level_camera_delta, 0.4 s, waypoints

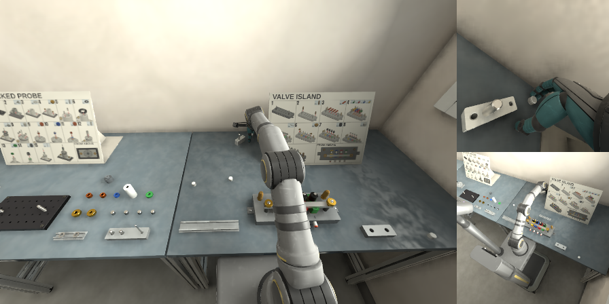R 114 537 672, 0 100 0, 24 0 97, 56, tips 13 6 105, 18 73 105, 4 74 105. Base. Camera 550, 0 70 72, 100 0 0

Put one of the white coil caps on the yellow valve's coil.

R500500500500500500491t500504500i500497500m500496500 B500500500
